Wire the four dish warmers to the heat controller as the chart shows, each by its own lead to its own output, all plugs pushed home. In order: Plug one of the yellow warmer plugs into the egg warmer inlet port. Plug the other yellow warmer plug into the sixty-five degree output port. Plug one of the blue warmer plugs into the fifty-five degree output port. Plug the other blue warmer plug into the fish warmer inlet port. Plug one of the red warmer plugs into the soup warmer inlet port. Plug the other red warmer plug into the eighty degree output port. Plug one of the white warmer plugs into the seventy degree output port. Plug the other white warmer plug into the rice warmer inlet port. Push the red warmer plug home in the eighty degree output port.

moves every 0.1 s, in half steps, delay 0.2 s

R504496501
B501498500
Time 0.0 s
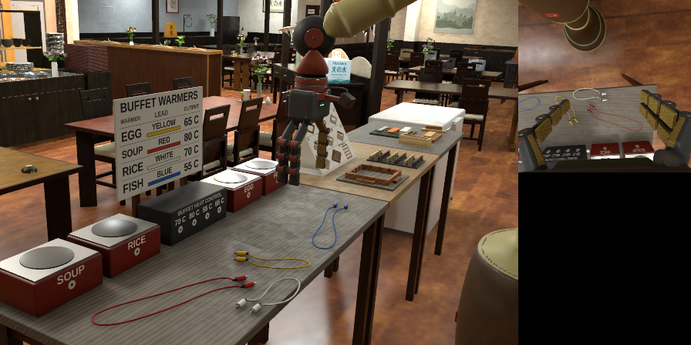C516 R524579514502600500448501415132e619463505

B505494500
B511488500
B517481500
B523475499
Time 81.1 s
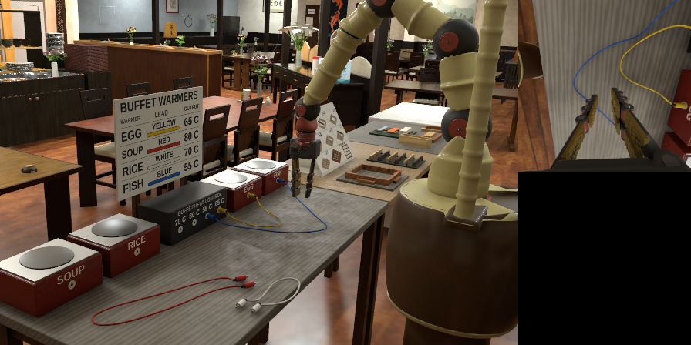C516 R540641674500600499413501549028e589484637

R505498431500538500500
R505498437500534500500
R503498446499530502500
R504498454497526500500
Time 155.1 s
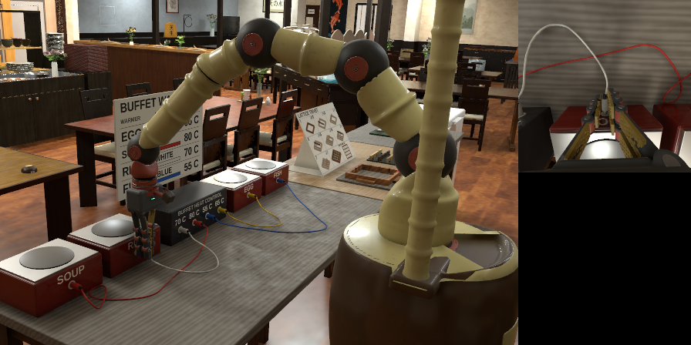C516 R428655580504600499452501412012e502516554

hold
hold
hold
R496494505
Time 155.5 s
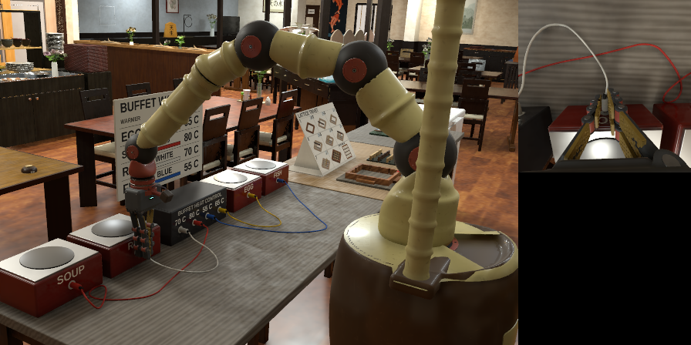C516 R428655581504600499452501412012e502516554

R493494505
R492494506502500504500
R491494508
R490494510
R487492510
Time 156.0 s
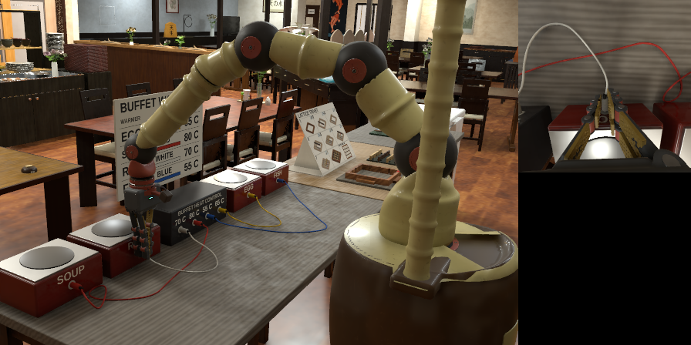C516 R427655581504600499452501412012e501516554

R487492510
R490492510502500504500
R488492511
hold
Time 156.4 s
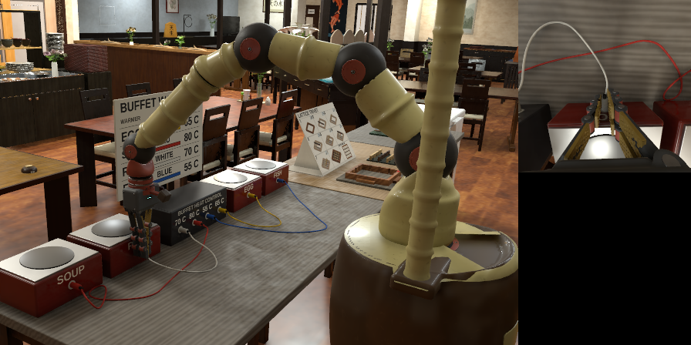C516 R426655581504600499452501412012e501517555

R485492511503500505500
hold
hold
hold
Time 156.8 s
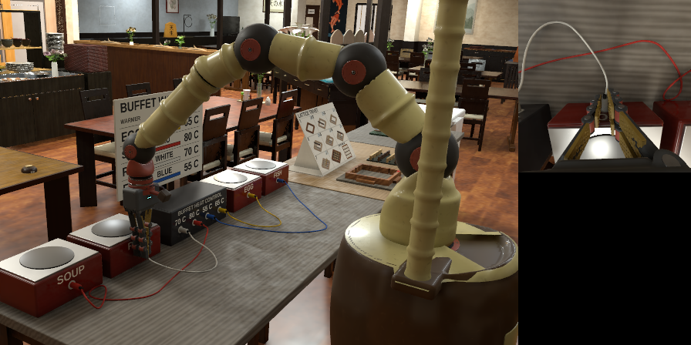C516 R426655581504600499452501412012e500518555

R487494510
R491494508
R495494506502500504500
R496494505
R500496503
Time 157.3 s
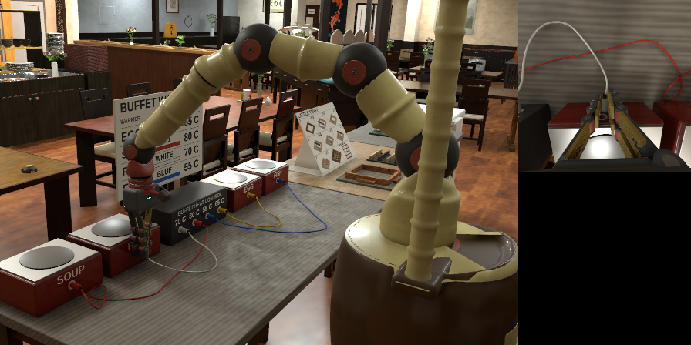C516 R426655581504600499452501412012e500518555

R503496503502500501500
hold
R506496502
R507496501
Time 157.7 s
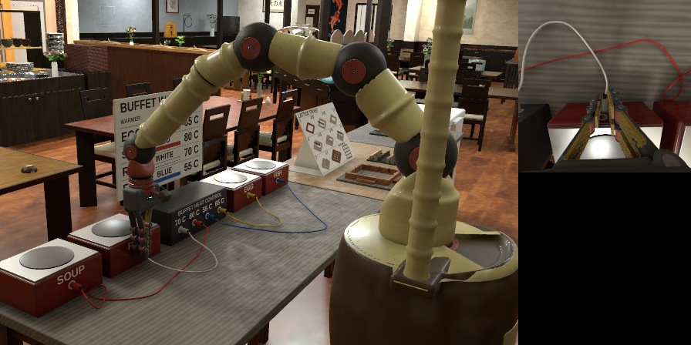C516 R426655581504600499452501412012e501517555

hold
hold
R506496499500500500515
hold
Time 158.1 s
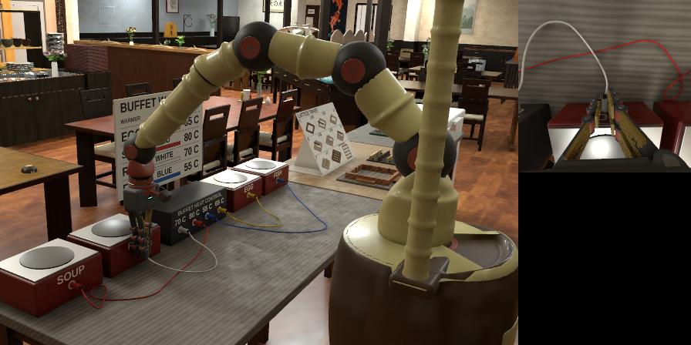C516 R426655581504600499452501412012e501516554

hold
hold
hold
hold
hold
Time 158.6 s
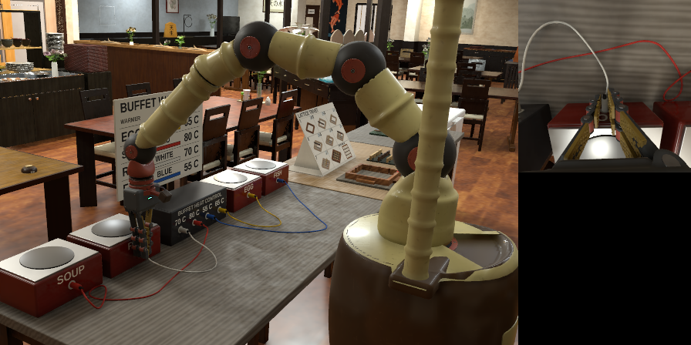C516 R427655581504600499452501412020e501516554

hold
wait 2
R504492501
R504488501
R506480499
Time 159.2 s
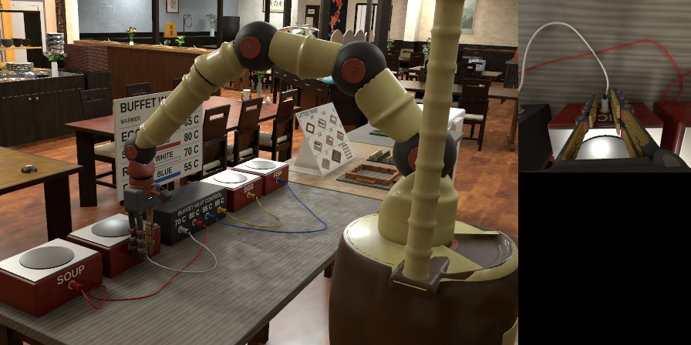C516 R427655581504600499452501412028e501516554

R510476498
R511468496502500501500
R514460496500500503505
R516450493
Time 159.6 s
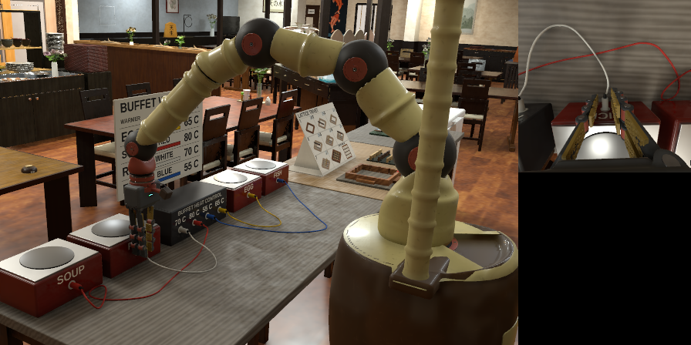C516 R427652581504600500452501412028e503513553

R523442491502500501507
R531436484
R538434482500500500516
R551438479
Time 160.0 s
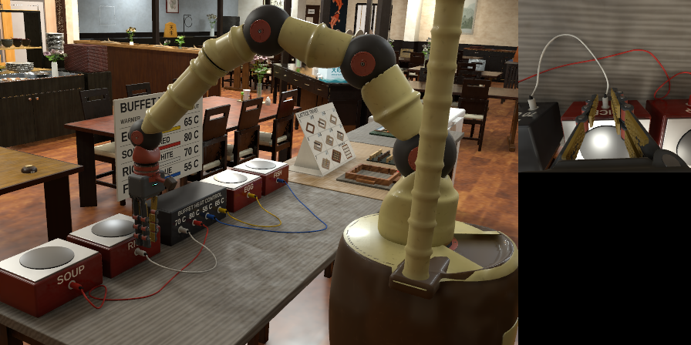C516 R431642579502600501452502412032e509503551

R561442480498502499519
R565446481
R568448483500502500520
R570452485
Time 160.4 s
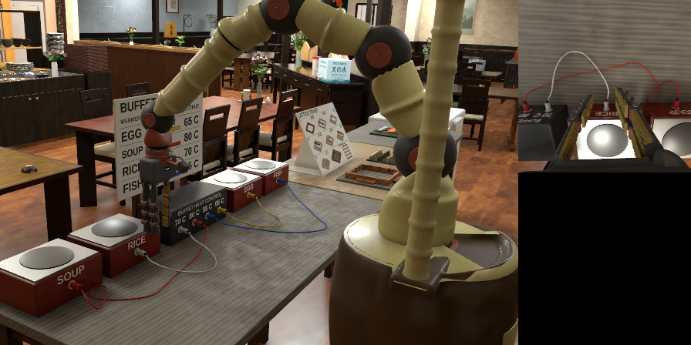C516 R441631575502600501452501412054e519492547

R571452486498502499521
R571452486
R571452486500504497520
R572452484
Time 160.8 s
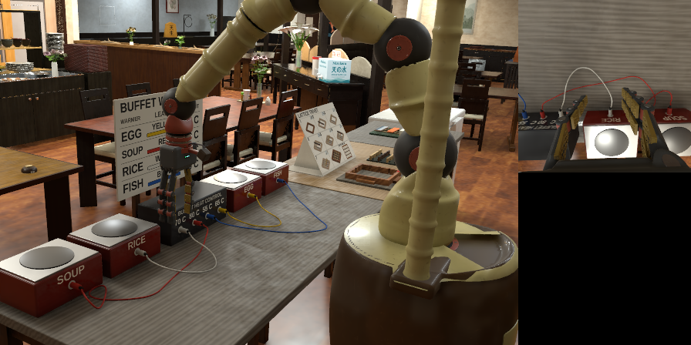C516 R454621572501600500451501413080e532481543

R572454484500502497522
R572456484498502499500
R571458486498502499517
R564460488
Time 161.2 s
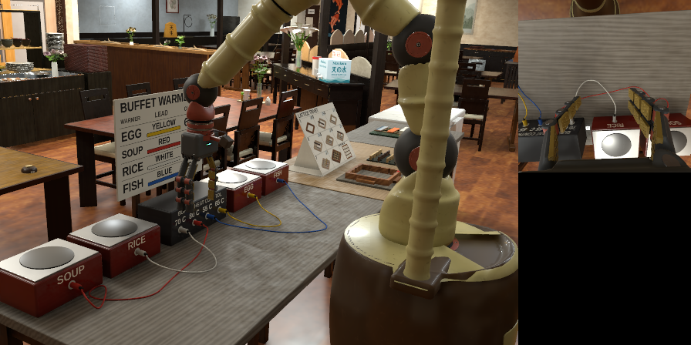C516 R468613569501600501450501414106e545473539

R554466490500502497515
R546472491
R541476495498502499507
R535478495500502500500
